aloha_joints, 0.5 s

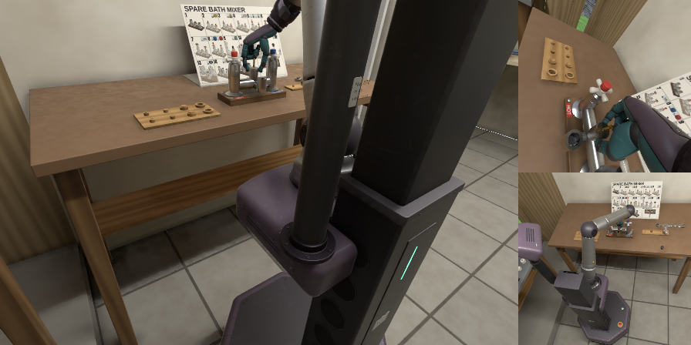R joints 16 25 -18 81 46 75 -95, 544 -137 942, 0 0 -100, 64 77 0, 15, tips 14 27 124, 15 69 125, 7 45 69, -9 41 63, -22 40 57. Torso joints 512. Base. Camera -275 412 1151, 68 -50 -53, -56 -83 5
[0.288, 0.439, -0.310, 1.421, 0.810, 1.303, -1.667, 0.15, 0.014, 0.027, 0.124, 0.015, 0.069, 0.125, 0.007, 0.045, 0.069, -0.009, 0.041, 0.063, -0.022, 0.040, 0.057, 0.512, 0.000, 0.000, 0.000]

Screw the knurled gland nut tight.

[0.287, 0.438, -0.310, 1.421, 0.810, 1.303, -1.665, 0.15, -0.001, 0.029, 0.124, 0.030, 0.067, 0.125, 0.007, 0.045, 0.068, -0.009, 0.041, 0.063, -0.021, 0.040, 0.057, 0.512, 0.000, 0.000, 0.000]
